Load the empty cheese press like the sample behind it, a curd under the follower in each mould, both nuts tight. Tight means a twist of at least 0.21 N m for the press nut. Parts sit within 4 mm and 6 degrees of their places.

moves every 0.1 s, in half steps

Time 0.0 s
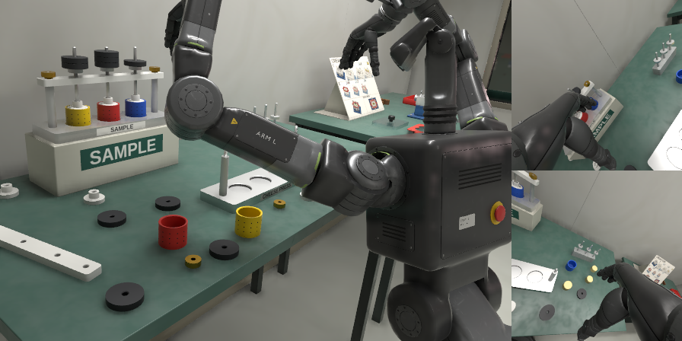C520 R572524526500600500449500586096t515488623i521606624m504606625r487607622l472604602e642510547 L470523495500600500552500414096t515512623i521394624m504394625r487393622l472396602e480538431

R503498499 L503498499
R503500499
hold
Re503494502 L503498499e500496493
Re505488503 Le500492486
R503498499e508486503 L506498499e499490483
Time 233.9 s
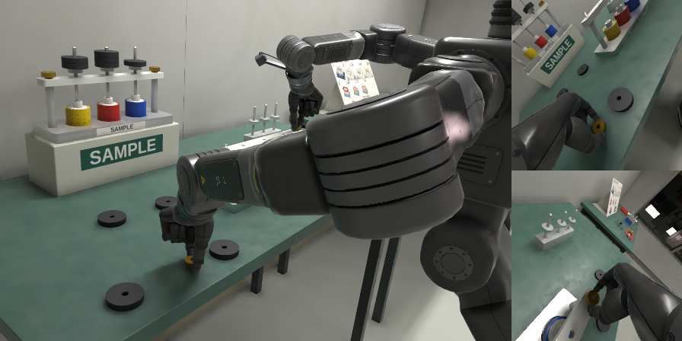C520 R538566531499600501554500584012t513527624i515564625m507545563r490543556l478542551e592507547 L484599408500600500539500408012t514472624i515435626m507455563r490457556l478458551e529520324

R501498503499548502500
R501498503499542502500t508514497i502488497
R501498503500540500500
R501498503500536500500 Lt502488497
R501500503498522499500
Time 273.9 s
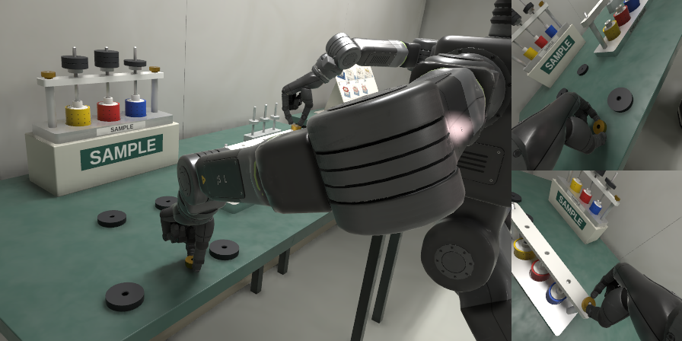C520 R534563533499600499405499531009t515524624i517550624m507544566r490542558l478541552e629515562 L484599408500600500539500408012t514472624i515435626m507455563r490457556l478458551e528520324

R513494499500510500500m500500503
R513494499501518498500m499500502r500500502l500500503 L502498501
R509496501501514498500m499499504r500500502
hold
R502500501m500500502r500500501
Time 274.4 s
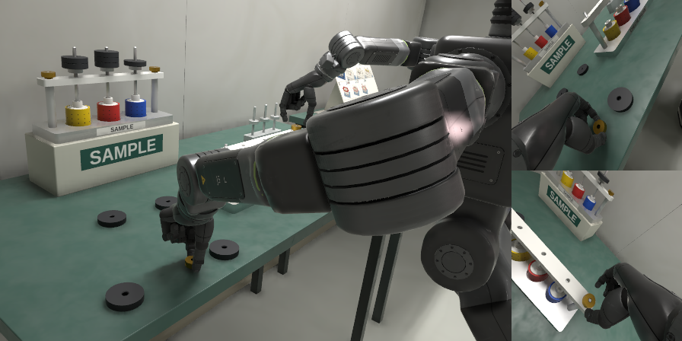C520 R536562532500600499408500540028t515517625i515577626m506543573r490541565l479539559e628514562 L484599408500600500539500408012t514472624i515435626m507455563r490457556l478458551e528520324

Rr500499501
hold
hold
R502500501
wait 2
R502500501t500499500i500501500m500500501
Rt500493501i501508501m500501511
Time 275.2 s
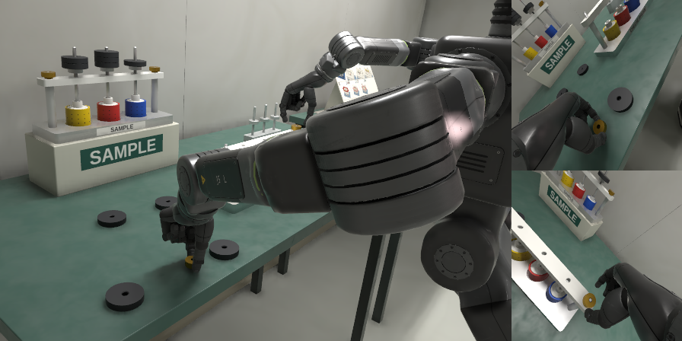C520 R536562532500600500408500539029t515517625i515578626m506543575r490540566l479539559e628514562 L484599408500600500539500408012t514472624i515435626m507455563r490457556l478458551e528520324

Rt500483501i502518501m499513533
Rt500476499i506522500m499542547
Rt501478497i504518498m500554538
Ri506511497m501547516
Rm501527502
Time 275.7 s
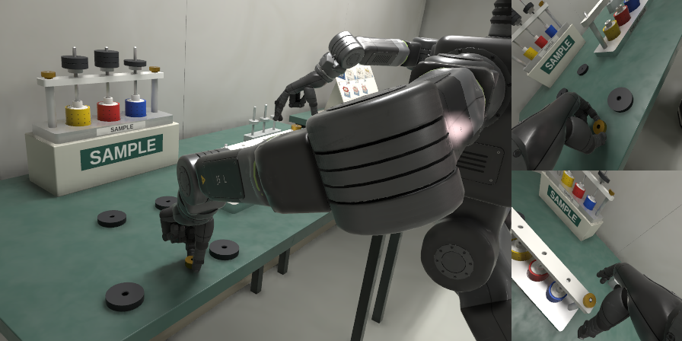C520 R536562532500600500408500539096t515489623i522603625m506599626r490540566l479539559e628514562 L484599408500600500539500408012t514472624i515435626m507455563r490457556l478458551e528520324

hold
hold
hold
hold
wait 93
R502504501t499508501i500499500m500498499
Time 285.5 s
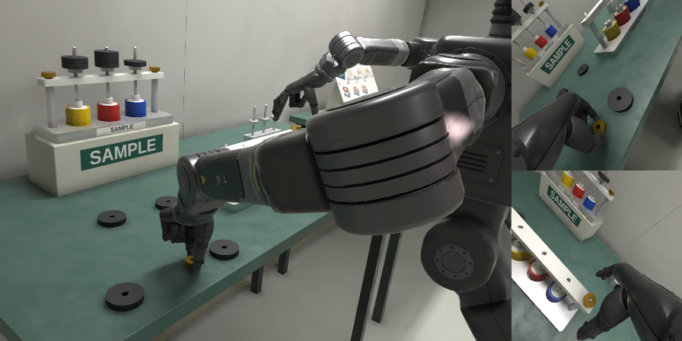C520 R536562532500600500408500539096t516488623i523603625m506606626r490540566l479539559e628514562 L484599408500600500539500408012t514472624i515435626m507455563r490457556l478458551e528520324

R503510502t499514501i500493500m500492499
R504514500t500516501i501490500m500488500
R504516500t500514500m500487500
R503514499t500514500i500491499m500487500
R502508501t500514500i500489500m500488500
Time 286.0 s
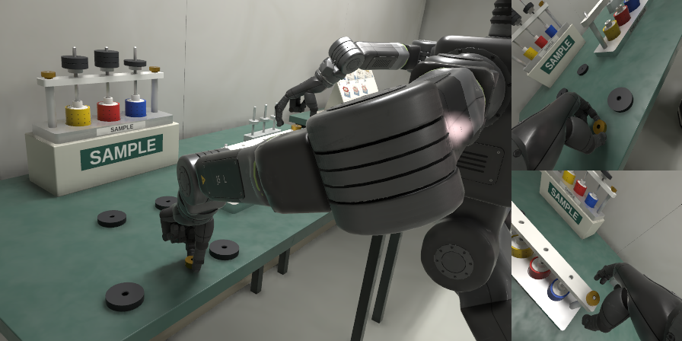C520 R537566532500600499408500539067t515509624i524591626m506590625r490540566l479539559e628516562 L484599408500600500539500408012t514472624i515435626m507455563r490457556l478458551e528520324

R502502501t500507500i500488500m501488500
Rt500504500i500488500m501488500
Rt500502500i500495500m500495500
Ri500495500m500496500
Rt500499500i500499500m499500500
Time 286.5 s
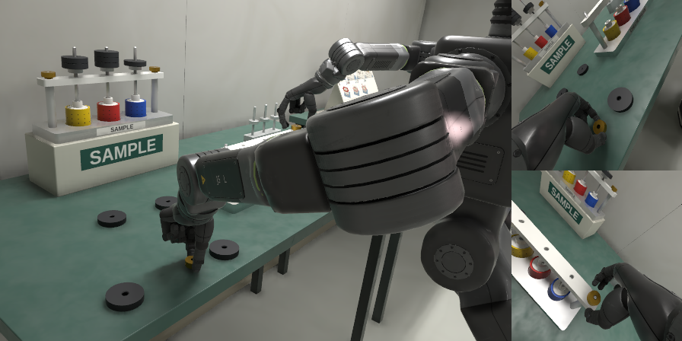C520 R537566532500600500408500539044t515518624i524576626m506576625r490540566l479539559e628516562 L484599408500600500539500408012t514472624i515435626m507455563r490457556l478458551e528520324

Rt500503500i500497500m500497500
Rt500502500i500497500
Rt500504500i500494500m500496500
Rt500504500i500495500m500496500
Rt500504500i500494500m500496500
Rt500504500i500494500m500496500
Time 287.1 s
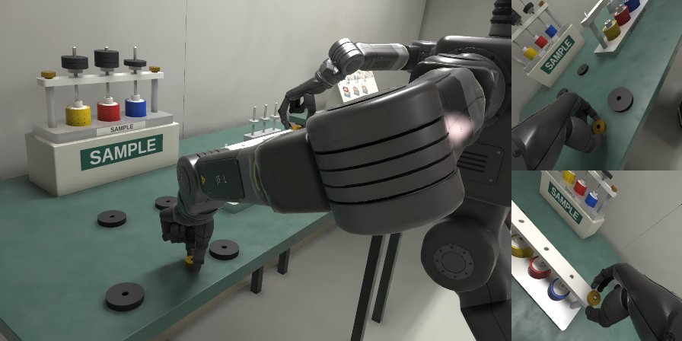C520 R537566532500600500408500539032t515522624i524568626m506570625r490540566l479539559e628516562 L484599408500600500539500408012t514472624i515435626m507455563r490457556l478458551e528520324

Rt500504500i500494500m500496500
Rt500504500i500494500m500496500
Rt500504500i500494500m500496500
Rt500499500i500499499m500496500
Rm500496500
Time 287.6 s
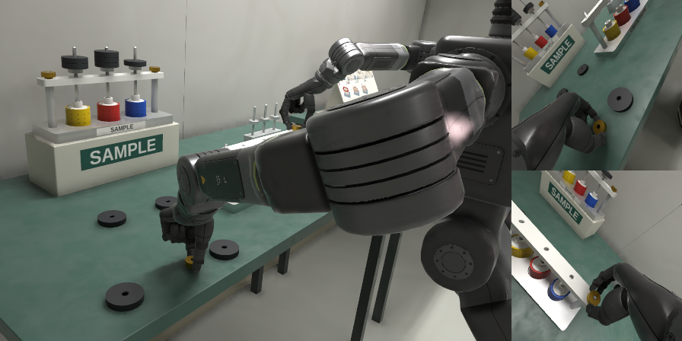C520 R537566532500600500408500539024t515525625i524562626m506564625r490540566l479539559e628516562 L484599408500600500539500408012t514472624i515435626m507455563r490457556l478458551e528520324

Rm500495500
Rt500509498i499495499m500498499
Rt502522494i498488497m500492496r500500498l500500498
Rt503533488i497483494m499487493r500500497
Rt504535486i497482493m499485492r500500497l501500497
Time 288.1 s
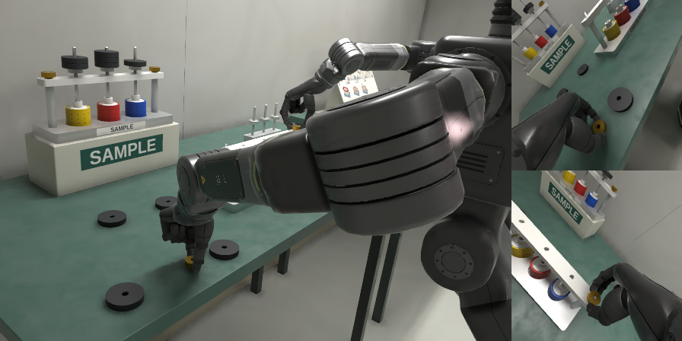C520 R537566532500600499408500539020t515527624i524561625m506562625r490540564l479539558e628516562 L484599408500600500539500408012t514472624i515435626m507455563r490457556l478458551e528520324

Rt503527491i497486495m499488495r500500497
R502500504500504500500t502525492r500500497l501501498
R502500504500508500500t501528490i497485495m500487494l500500498
R502500504500510500500t501531488i498483494m500485493r500500497l500500498
R504500505500510500500t501532486i497483493m500484492l500500498
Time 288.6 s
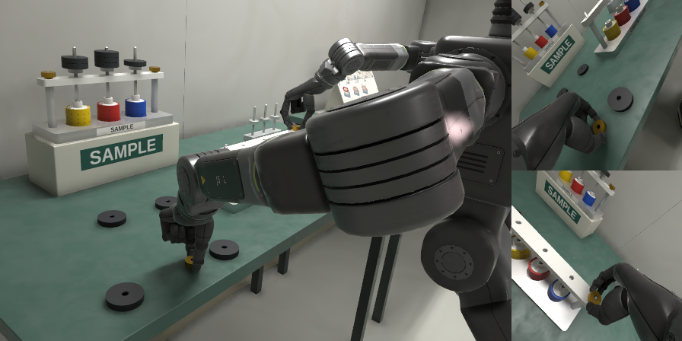C520 R537566531500600499410500543018t517528624i524559625m506563625r490540560l479540554e628516562 L484599408500600500539500408012t514472624i515435626m507455563r490457556l478458551e528520324

R504500505500510500500i497484493r500501497l500501498
R503500507501510498500l500501498
R503500507501510498500
R503500507500510500500
R503500507500512500500t502532487r500501499l500501499
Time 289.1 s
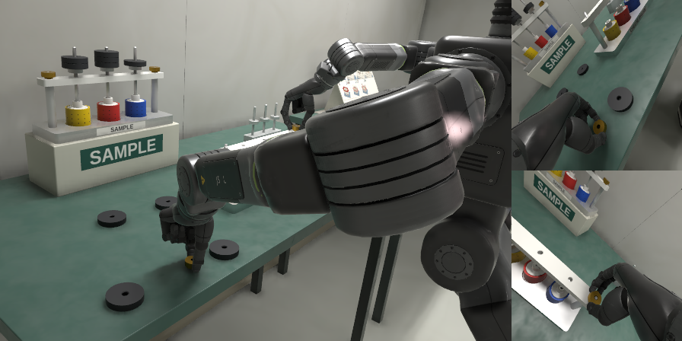C520 R537567531500600500414500550018t515528624i525558625m506563625r490541557l479541552e626517562 L484599408500600500539500408012t514472624i515435626m507455563r490457556l478458551e528520324

R505500508500510500500
R505500508500506500500
R505500508500504500500r500501499
hold
hold
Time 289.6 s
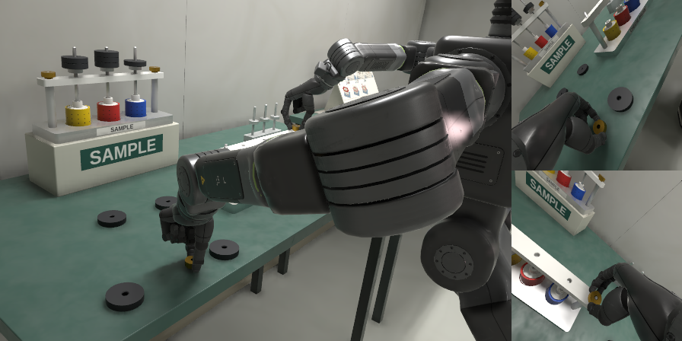C520 R537566531499600499416500554018t514528624i525558625m506563625r490542556l478542551e625517562 L484599408500600500539500408012t514472624i515435626m507455563r490457556l478458551e528520324

hold
R505500508501506498500
R503498507501510498500
R503498507500510500500
R505498508500510500500e494492498
R505498508500512500500t505532487
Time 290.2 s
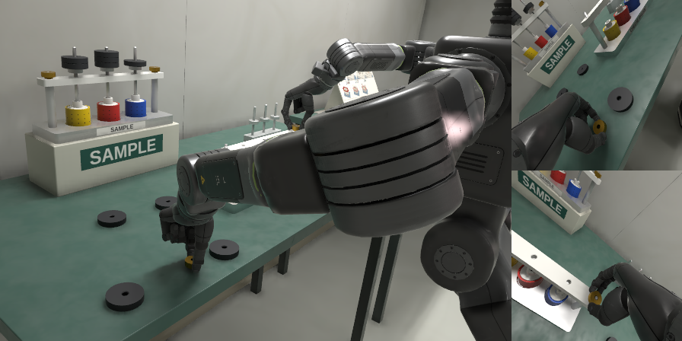C520 R537566531499600499419500558018t513528624i525558625m506564625r490542556l478542551e624516561 L484599408500600500539500408012t514472624i515435626m507455563r490457556l478458551e528520324

R505498508501512498500
R505498508500512500500
R505498508500512500500
R505498508500512500500t507532487m499482492
R505498508501512498500
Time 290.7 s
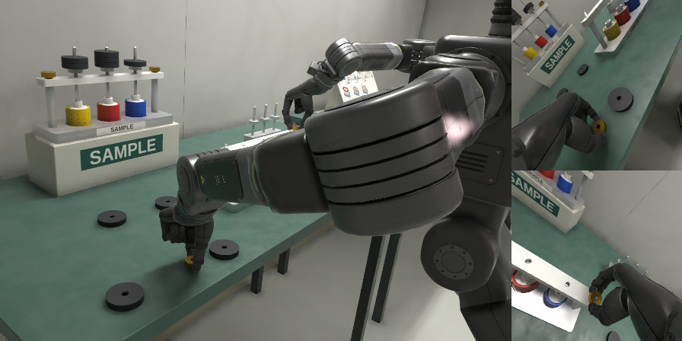C520 R537566531499600499425500566018t512529623i525558625m506564625r490542556l478542551e621516561 L484599408500600500539500408012t514472624i515435626m507455563r490457556l478458551e528520324

hold
hold
hold
R505498508500502500500t508532487i495484493
hold
hold
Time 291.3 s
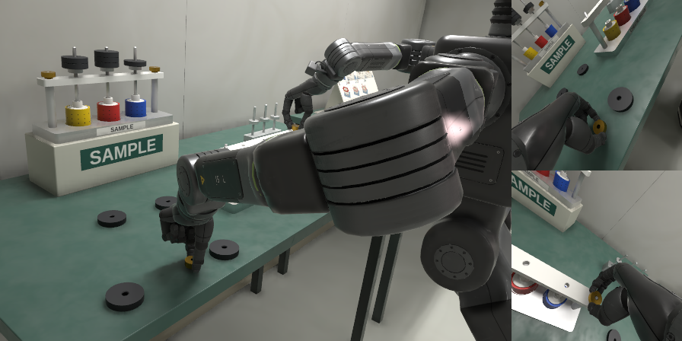C520 R537566531499600500426500567018t514529624i523558625m506564625r490542556l478542551e620516561 L484599408500600500539500408012t515472624i515435626m507455563r490457556l478458551e528520324

hold
hold
R508498510500506500500
R506500509500510500500
R506500509501512498500
